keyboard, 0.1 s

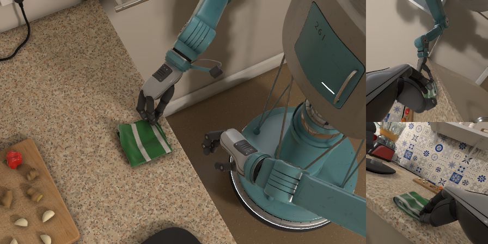R -20 1176 585, -12 88 -45, -78 -37 -50, 0, tips 15 42 125, 21 51 125, 4 50 126. L 119 1101 457, -42 91 7, 42 26 -87, 21, tips 15 -29 124, 21 -64 126, 4 -65 126. Camera 2094, 4 90 44, 100 -4 0

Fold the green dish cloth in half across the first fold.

L> x1
